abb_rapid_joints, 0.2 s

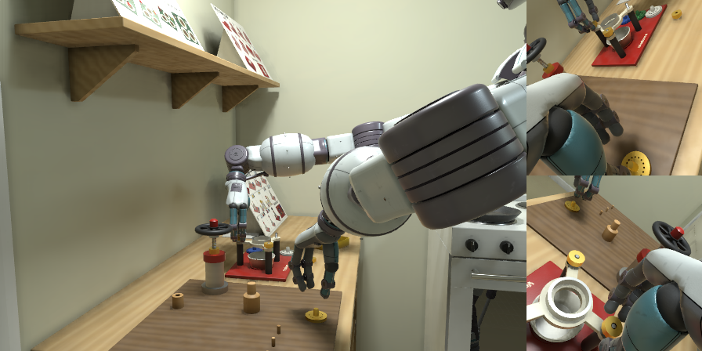R joints 87 21 -72 42 108 -83 -92, 846 -122 113, 1 1 -100, -30 96 1, 32, tips 21 32 153, 34 84 154, 9 85 154. L joints 80 62 -94 129 34 -51 51, 528 151 86, 0 1 -100, -85 53 0, 40, tips 21 -28 153, 34 -88 154, 9 -88 154. Torso joints 525. Base. Camera 282 1089 457, 37 -92 -12, -93 -37 -1
T_ROB_R: MoveAbsJ [87.0,20.6,-72.3,42.4,107.9,-82.8,-91.9], vmax, fine, tool0;
T_ROB_R: g_MoveTo 31.8;
T_ROB_R: Set_thumb [21.3,32.1,153.0];
T_ROB_R: Set_index [34.2,84.2,154.3];
T_ROB_R: Set_middle [9.2,84.5,154.4];
T_ROB_L: MoveAbsJ [80.1,62.4,-93.9,128.9,34.0,-50.7,51.2], vmax, fine, tool0;
T_ROB_L: g_MoveTo 39.7;
T_ROB_L: Set_thumb [21.3,-27.9,153.2];
T_ROB_L: Set_index [33.6,-87.7,154.4];
T_ROB_L: Set_middle [9.2,-88.2,154.2];
Set_torso [524.8];
Set_base [0.0,0.0,0.0];

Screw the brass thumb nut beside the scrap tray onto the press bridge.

T_ROB_R: MoveAbsJ [88.7,16.2,-73.3,34.5,107.4,-89.5,-101.1], vmax, fine, tool0;
T_ROB_R: Set_thumb [21.5,32.2,153.0];
T_ROB_R: Set_index [34.2,84.9,154.4];
T_ROB_R: Set_middle [9.4,84.5,154.4];
T_ROB_L: MoveAbsJ [80.0,62.3,-93.9,129.0,33.9,-50.8,51.3], vmax, fine, tool0;
T_ROB_L: Set_thumb [21.4,-28.3,153.3];
T_ROB_L: Set_index [33.6,-86.9,154.3];
T_ROB_L: Set_middle [9.2,-88.3,154.2];
Set_base [-0.2,0.2,0.0];
